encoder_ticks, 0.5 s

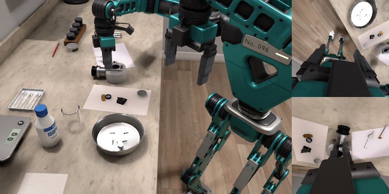R joints 60 85 -49 106 -89 101 -137, 373 -446 66, 0 0 -100, -39 -92 -1, 18. L joints 116 2 -79 71 -67 108 -104, 407 -48 258, 0 0 -100, 0 -100 0, 94. Torso joints 160. Camera 830 276 595, -52 -57 -63, -75 66 3
2728,3012,1489,3250,1030,3195,486,18,3373,2069,1146,2860,1281,3280,862,94,160

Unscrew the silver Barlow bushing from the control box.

2715,3010,1506,3251,1030,3201,1183,18,3373,2069,1146,2860,1281,3280,862,94,160
